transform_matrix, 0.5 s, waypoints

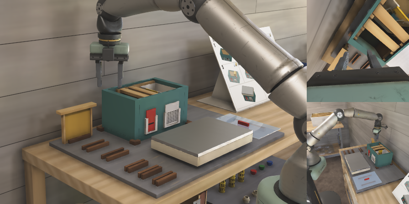R 370 -580 177, 0 0 -100, -95 31 0, 50. Base. Camera 638 780 554, -27 -91 -30, -96 28 3
matrix: -0.306 -0.952 0.000 0.370 -0.952 0.306 0.002 -0.580 -0.002 0.000 -1.000 0.177; gripper: 0.050
base: 0.000 0.000 0.000

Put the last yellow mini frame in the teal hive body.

matrix: -0.805 -0.593 0.002 0.456 -0.593 0.805 0.000 -0.560 -0.002 -0.001 -1.000 0.165
